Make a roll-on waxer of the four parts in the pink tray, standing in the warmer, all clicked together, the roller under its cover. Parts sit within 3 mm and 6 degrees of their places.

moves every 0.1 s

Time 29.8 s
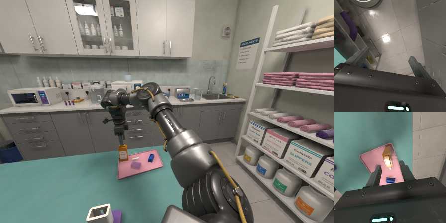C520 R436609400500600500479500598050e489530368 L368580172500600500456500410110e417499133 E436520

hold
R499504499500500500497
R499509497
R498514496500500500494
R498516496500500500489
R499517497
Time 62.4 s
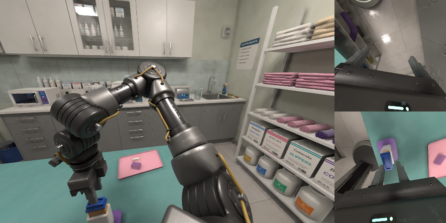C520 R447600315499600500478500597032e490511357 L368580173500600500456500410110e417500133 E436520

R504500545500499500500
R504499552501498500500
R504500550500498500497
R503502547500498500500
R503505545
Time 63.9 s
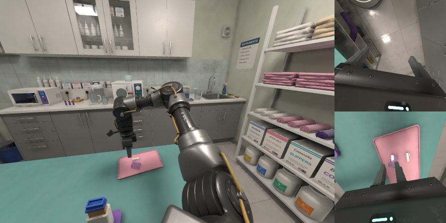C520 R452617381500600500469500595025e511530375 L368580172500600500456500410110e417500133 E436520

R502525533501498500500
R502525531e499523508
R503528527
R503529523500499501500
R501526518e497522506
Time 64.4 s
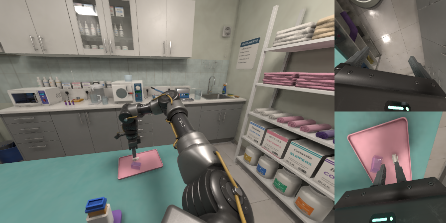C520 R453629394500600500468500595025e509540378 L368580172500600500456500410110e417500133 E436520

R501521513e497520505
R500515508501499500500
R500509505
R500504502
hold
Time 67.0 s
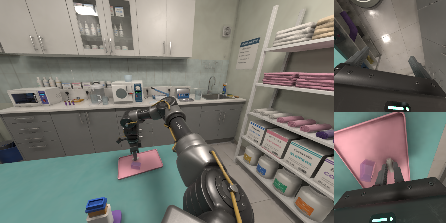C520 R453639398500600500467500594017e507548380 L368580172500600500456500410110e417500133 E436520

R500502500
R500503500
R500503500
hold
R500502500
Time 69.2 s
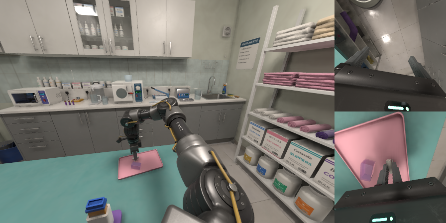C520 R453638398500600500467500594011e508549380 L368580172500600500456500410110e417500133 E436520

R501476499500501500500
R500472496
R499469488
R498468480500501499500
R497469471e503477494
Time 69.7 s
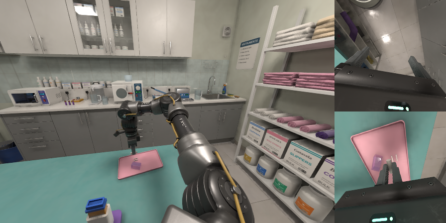C520 R452623393500600501468500595011e510542379 L368580172500600500456500410110e417500133 E436520

R497471466499502500500e502475493
R497474464e502476492
R497477465499502500500e501476491
R497480465
R497480464500502500500
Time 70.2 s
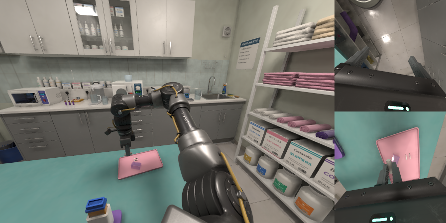C520 R451611375500600500471500596011e511530375 L368580172500600500456500410110e417500133 E436520

R498480462e497480490
R497480461e495476487
R497481460500501500500e494479488
R497483460499502500500e493485490
R497484460499502500500
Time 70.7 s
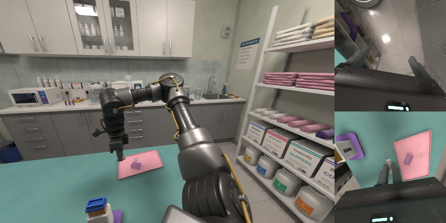C520 R449602356500600501473499596011e509521370 L368580172500600500456500410110e417500133 E436520

R497486459
R497488459500501500500
R497491458
R496494458500502500500
R496497459
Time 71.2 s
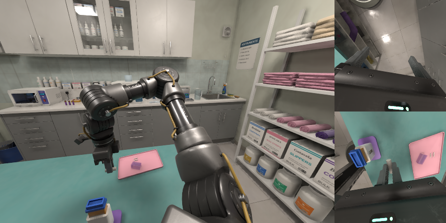C520 R448597335499600501476499597011e502515365 L368580172500600500456500410110e417500133 E436520

R497500459499502500500e481490486
R498502460e481491485
R498503463499501500500
R498505466
R499505473500501500500
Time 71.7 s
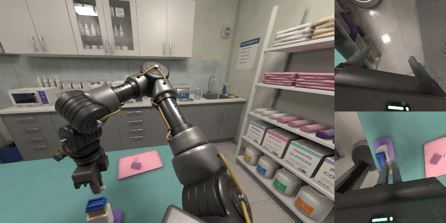C520 R446598319499600501477499597011e492511358 L368580173500600500456500410110e417500133 E436520

R500505479
R500504486
R499503491
R499501496499500500500
hold
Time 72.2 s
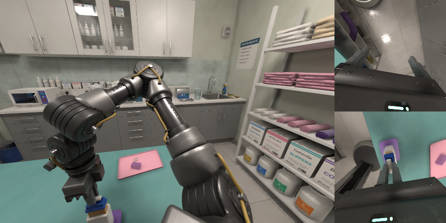C520 R446600312500600500478500598011e487511355 L368580172500600500456500410110e417500133 E436520

hold
hold
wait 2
R500501501
R500502501
R501503501
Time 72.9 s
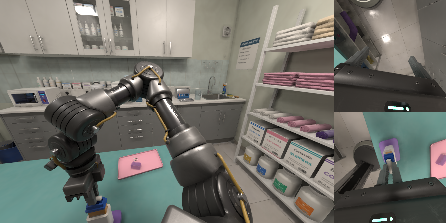C520 R446600312500600500478500598011e487511355 L368580172500600500456500410110e417500133 E436520

R501503501
R501503501
R500503500
R500503500
R500503500
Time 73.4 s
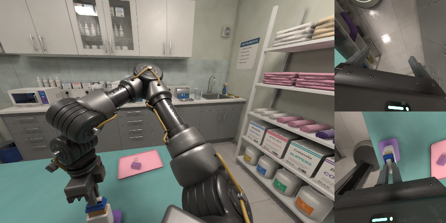C520 R446602312500600500478500598011e487512355 L368580172500600500456500410110e417500133 E436520

R500503500
R500504500
R500504500
R500503500
R500500500
hold
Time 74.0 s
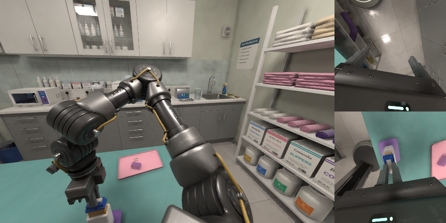C520 R446603312500600500478500598011e486513356 L368580172500600500456500410110e417500133 E436520

hold
hold
hold
hold
R500500500500500500514
R500500500500500500505
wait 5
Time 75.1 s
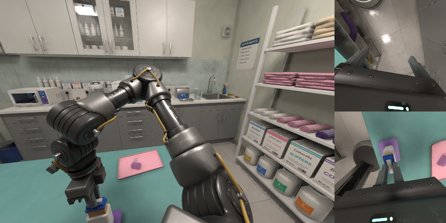C520 R446603312500600500478500598016e486513356 L368580172500600500456500410110e417500133 E436520

hold
R500498500
R500496500
R500494500
R500494500
R500494500
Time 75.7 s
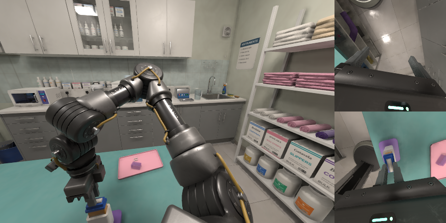C520 R446601312499600500478500598016e487512355 L368580172500600500456500410110e417500133 E436520

R500495500
hold
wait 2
R500500500500500500483
hold
hold
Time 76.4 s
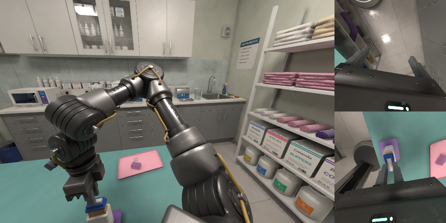C520 R446600312500600500478500598013e488512355 L368580172500600500456500410110e417500133 E436520

hold
hold
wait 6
R501501500
R501502500
R500503500
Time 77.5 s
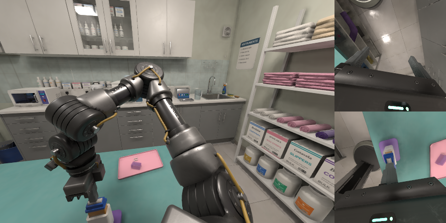C520 R446600312500600500478500598000e488512355 L368580172500600500456500410110e417500133 E436520

R500503500
R500503500
R501502500
R501502500
R500503500
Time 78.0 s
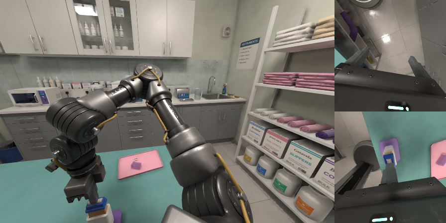C520 R446602312500600500478500598000e487513356 L368580172500600500456500410110e417500133 E436520

R500504500
R500505501
R500506501
R500507501
R500508501
R500509501
hold
R500510501
hold
R499501501
R500501501
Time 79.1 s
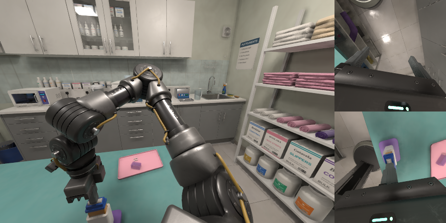C520 R446602312499600500478500598000e487513356 L368580173500600500456500410110e417500133 E436520

L499500501
hold
hold
hold
R500497501
R501493501500501500514
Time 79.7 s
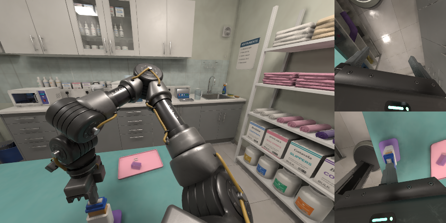C520 R446601312500600500478500598000e487513356 L367580172500600500456500410110e417500133 E436520

R501489501500501500507
R501489503500501500510
R502493515500503500500
R504497530500505500512
R507499543500506500500
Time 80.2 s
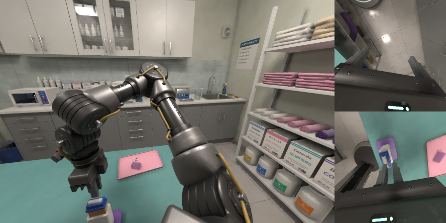C520 R447597318500600500482500598016e493512359 L368580173500600500456500410110e417500133 E436520

R508500549500506500506e530504517
R509501547500506500500e529503514
R508503543501506500506
R507507541501506500500
R506511541501506500506
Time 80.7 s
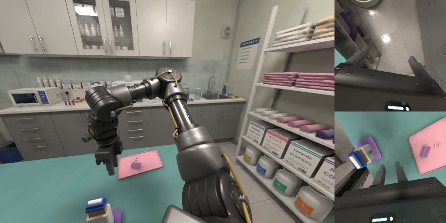C520 R451599340500600500493500600028e506516367 L367580172500600500456500410110e417500133 E436520

R507515541500506500500
R508518541500507500506
R508520539500507500500
R507522538501506500506e511515510
R506524537501506500500
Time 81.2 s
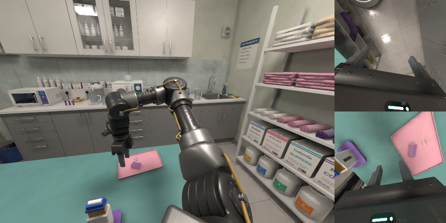C520 R454606358500600499503501600046e513525373 L367580172500600500456500410110e417500133 E436520

R505525536501506500500
R506526534500506500500
R506526532500506500500
R505528528500506500500
R504529524501506500503
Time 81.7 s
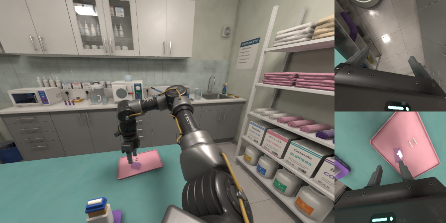C520 R457621376500600499514501599046e516534378 L367580172500600500456500410110e417500133 E436520

R503528519501505500500
R502524515501504500500
R501517509500503500500
R501510505
R501504502
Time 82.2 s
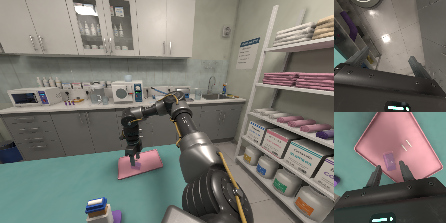C520 R458631383501600499520500598049e515541380 L367580172500600500456500410110e417500133 E436520

hold
hold
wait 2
R499503499500500501497
R498506499500500501494
R498509499
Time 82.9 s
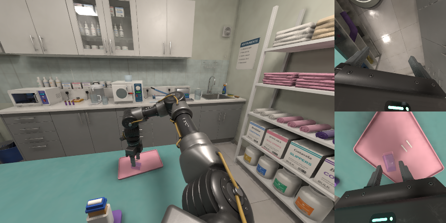C520 R458632383500600500520500598046e515541380 L367580172500600500456500410110e417500133 E436520

R498510500500500500497e497510502
R499512500
R500512500
R501511499
R501508499
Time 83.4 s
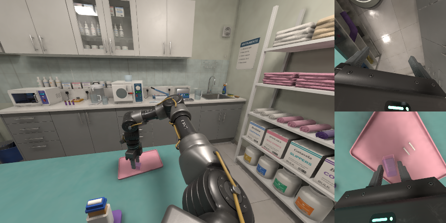C520 R458638383500600500520500598040e514545381 L367580172500600500456500410110e417500133 E436520

R501505500
hold
R500500500
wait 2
R500500500500500500460
hold
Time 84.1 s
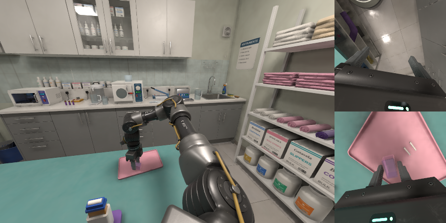C520 R458639383500600500520500598037e514546381 L367580172500600500456500410110e417500133 E436520

hold
hold
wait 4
R500496500
R499492500
R499486500
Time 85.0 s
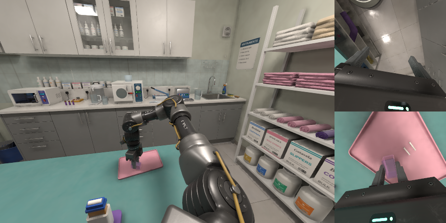C520 R458638383500600500520500598029e514545381 L368580172500600500456500410110e417500133 E436520

R500480500
R500473497500499500500
R499468493500497500500
R497466485501495500500
R496466478500494500500
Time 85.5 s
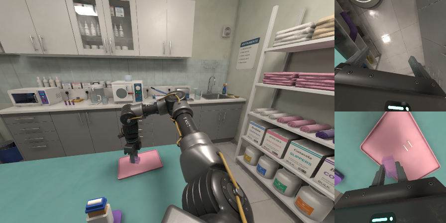C520 R457625380499600500517500599029e516539379 L367580172500600500456500410110e417500133 E436520

R495468472500494499500e496478492
R495471470500495499500e494477491
R495473469500494500500e493473488
R495474468499494500500e494474488
R495474467499494500500e493476488
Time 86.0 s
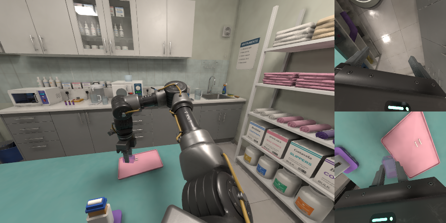C520 R455612367499600501508499600029e514527375 L368580172500600500456500410110e417500133 E436520

R495474465500494500500
R494475464500494500500
R494477462500494499500
R493480461499494499500e487475481
R493483461499494500500e488473479
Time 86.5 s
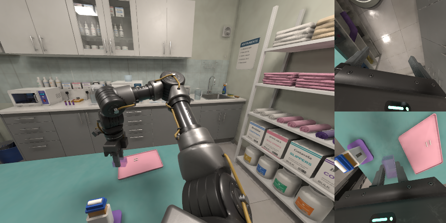C520 R452599347500600501496499600029e508517368 L368580172500600500456500410110e417500133 E436520

R494486460499495500500e488478481
R494490460500495500500e485485485
R494495460500494500500e481489485
R494499461499494500500e480491485
R494503462499494500500
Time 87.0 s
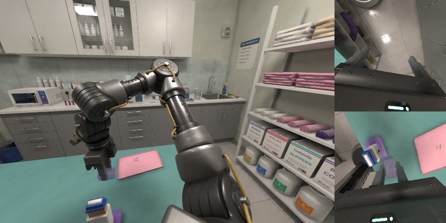C520 R449594327500600501487499599029e500508359 L367580172500600500456500410110e417500133 E436520

R494505465499495500500e477500489
R495506469500495500500e478502491
R496506475
R498505483500498500500
R499503489499498500500
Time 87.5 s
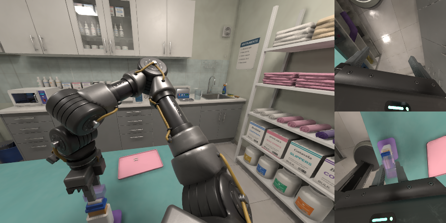C520 R446597314500600501480499598029e490508354 L368580172500600500456500410110e417500133 E436520

hold
R500501499
hold
hold
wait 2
R500500500
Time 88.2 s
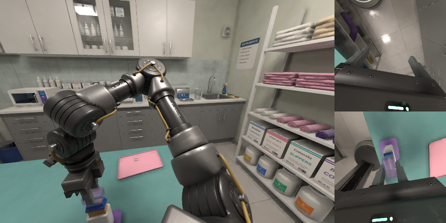C520 R446597312500600500479500598029e490509354 L367580172500600500456500410110e417500133 E436520

R500502500
R500503499
R501504499
R501505499
R501505500
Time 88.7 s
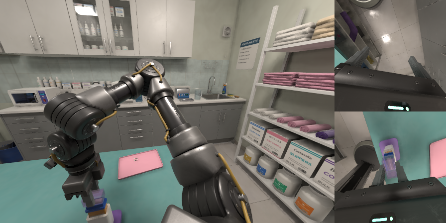C520 R446599312500600500479500598029e489509354 L368580172500600500456500410110e417500133 E436520

R500505500
R500505500
R500506500
R500505500
R500505500
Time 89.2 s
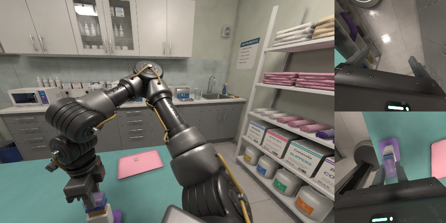C520 R446602312500600500479500598029e487511354 L368580172500600500456500410110e417500133 E436520

R500505500
R500505500
R500505499
R500504499
R500503500
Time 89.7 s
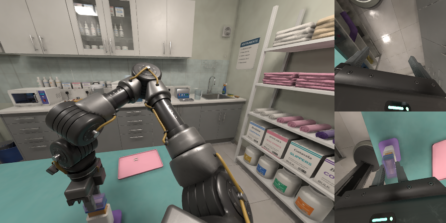C520 R446604312500600500479500598029e486512355 L367580172500600500456500410110e417500133 E436520

R500503500
R500503500
R500500500
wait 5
R500499500
hold
R500498500
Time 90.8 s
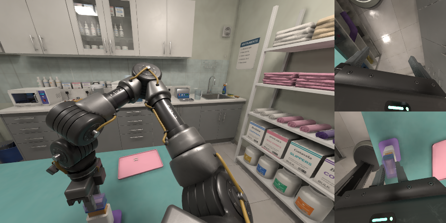C520 R446604312500600500479500598029e486512355 L368580172500600500456500410110e417500133 E436520

R500497500
hold
hold
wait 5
R500500500
R500501500
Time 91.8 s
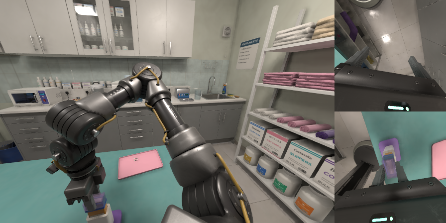C520 R446603312500600500479500598029e486512355 L367580172500600500456500410110e417500133 E436520

R500502500
R500502500
R500501500
R500501500
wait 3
R500502500500500500521
hold
hold
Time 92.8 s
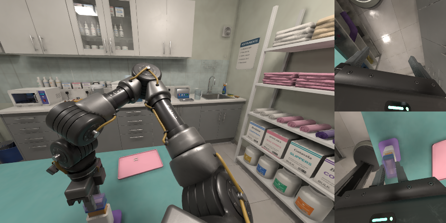C520 R446604312500600500479500598029e486512355 L367580172500600500456500410110e417500133 E436520

hold
R500500500
hold
hold
hold
hold
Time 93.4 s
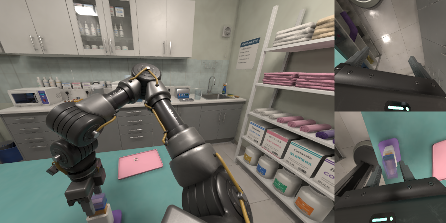C520 R446604312500600500479500598050e486513355 L367580172500600500456500410110e417500133 E436520

R500493500500500500510
R500485500500500500529
R500474500
R501468500500500500540
R500463501500500500527
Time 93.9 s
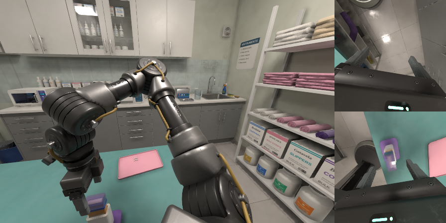C520 R446594312500600500479500598093e490508354 L367580172500600500456500410110e417500133 E436520

R500463501500500500524
R500464500e516480489
R500465499
R500471499
R501478500
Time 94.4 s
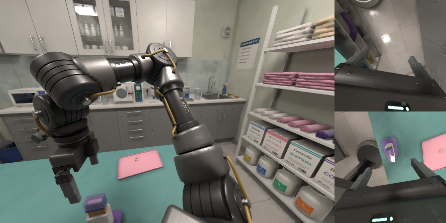C520 R446577312500600500479500598110e497500349 L367580172500600500456500410110e417500133 E436520

R500489500
R500496501
hold
hold
hold
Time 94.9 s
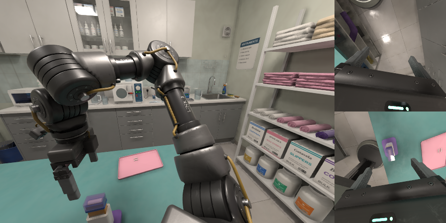C520 R446575312500600500479500598110e499498348 L368580172500600500456500410110e417500133 E436520

hold
hold
hold
hold
hold
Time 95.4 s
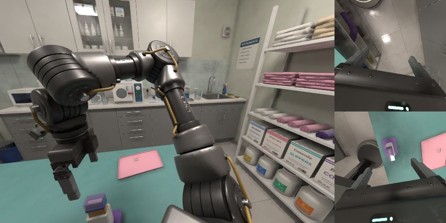C520 R446575312500600500479500598110e499498348 L367580172500600500456500410110e417500133 E436520

done
